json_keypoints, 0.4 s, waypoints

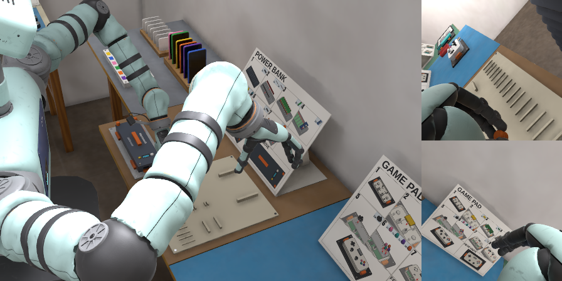R 478 -222 489, 0 0 -100, 100 0 0, 81, tips 13 -10 103, 18 89 104, 3 89 105. L 367 270 70, 1 0 -100, -21 98 0, 6, tips 13 -29 104, 20 -46 105, 5 -47 105. Base. Camera 218 -818 1064, 20 75 -63, 97 -24 2
{"right": {"points": [477.4, -222.8, 608.8, 427.3, -222.5, 488.7, 527.9, -222.4, 488.8], "thumb": [12.6, -10.3, 103.3], "index": [17.8, 89.0, 104.3], "middle": [3.4, 89.5, 105.3]}, "left": {"points": [365.8, 269.7, 190.4, 364.2, 282.1, 70.4, 369.6, 257.0, 70.4], "thumb": [13.0, -28.7, 103.9], "index": [20.0, -46.5, 104.9], "middle": [5.4, -47.4, 104.6]}, "base": [0.0, 0.0, 0.000]}

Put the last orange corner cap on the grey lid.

{"right": {"points": [477.3, -222.3, 608.8, 427.3, -222.1, 488.8, 527.9, -222.1, 488.9]}, "left": {"points": [305.8, 333.3, 183.1, 303.8, 343.0, 63.1, 308.0, 323.4, 63.1], "thumb": [13.5, -36.0, 101.6], "index": [19.0, -42.1, 103.3], "middle": [5.2, -43.6, 102.9]}, "base": [-0.1, 0.0, 0.000]}
